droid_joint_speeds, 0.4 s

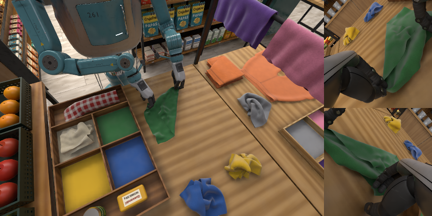R joints 51 6 -73 88 12 -74 57, 484 61 767, 0 0 -100, 95 31 0, 33, tips 15 23 124, 21 71 125, 4 71 126. L joints 10 22 -13 118 10 -78 21, 466 237 782, 0 0 -100, -100 1 0, 0, tips 12 -40 124, 21 -48 125, 5 -49 124. Torso joints 275. Base. Camera 889 -71 1379, -47 26 -85, 42 91 4

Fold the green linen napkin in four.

[-0.01, 0.00, 0.00, -0.03, -0.01, 0.03, 0.00, 0.64, 0.000, 0.000, 0.000, 0.000, 0.002, 0.002, 0.000, 0.000, 0.000, 0.00, 0.00, 0.00, 0.00, 0.00, 0.00, 0.00, 1.00, 0.000, 0.000, 0.000, 0.000, 0.000, 0.000, 0.000, 0.000, 0.000, 0.000, 0.000, 0.000, 0.000]
